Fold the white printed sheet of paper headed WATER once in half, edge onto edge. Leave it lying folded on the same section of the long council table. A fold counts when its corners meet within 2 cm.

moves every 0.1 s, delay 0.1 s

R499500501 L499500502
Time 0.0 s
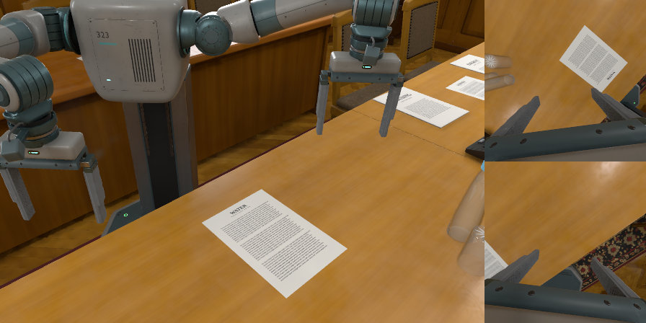C534 R417622384500600500400500505128e344565428 L560605435500600500400500506128e581543518

hold
L500502502
L500506504
L501511506500501501500
L501515507501502502500
L500519508501503502500e506520501
L499523508501504502500e507525501
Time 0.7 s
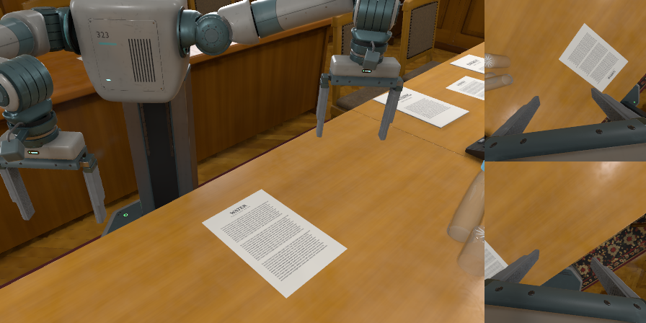C534 R417622384500600500400500505128e344565428 L560608436499600500400498507128e582546519

L496528508501505503500e508531500
L493531507501506503500e507533497
L489533506501507503500e506537493
L484534504501509503500e506542492
L480535501501511503500e504544485
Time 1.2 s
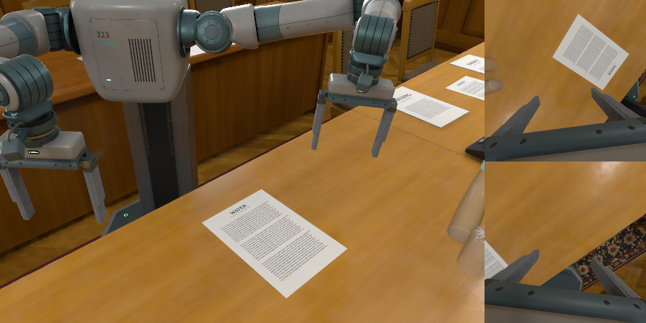C534 R417622384500600500400500505128e344565428 L559620439494600502401494515128e585559520

L475535497501512502500e503546480
L470534494501513502500e500548476
Re504498500 L467530490500514502500e497546471
L464527488499516501500e495541468
L461522485498517500500e492537464
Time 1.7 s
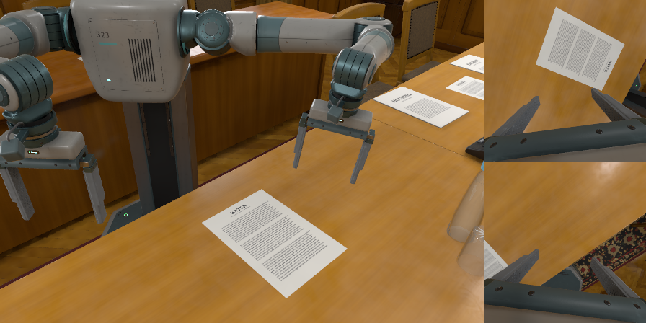C534 R417622384500600500400500505128e344565428 L548635437491599505406490532128e586578512

L459519484498518499500e490531461
L461515484498517499500e488526461
L462511484498516498500e487521461
L464508484497515498500e487516464
L467505486497515497500e487511466
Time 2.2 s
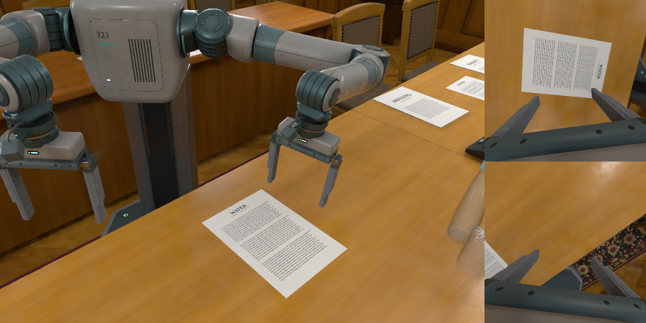C534 R417622384500600500400500505128e344565428 L531643430493600505418492556128e582591496

L471502487497513497500e488508470
L475500489497511497500e488504472
L479500491497509498500e490504478
L484500493498508498500e492502482
L488500496498506499500e494499487
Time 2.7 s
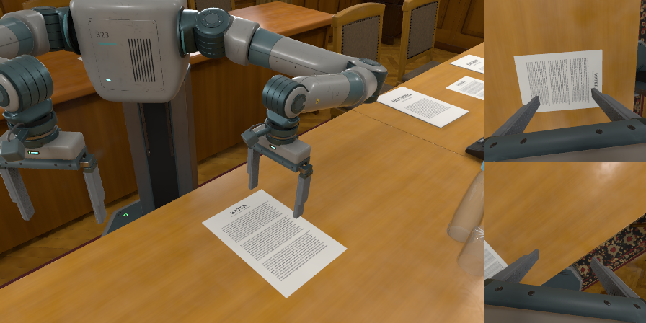C534 R417622384500600500400500505128e344565428 L518645424499600502430498571128e576595483

L493500498499503499500e496499491
hold
L499500501
hold
L499500501
hold
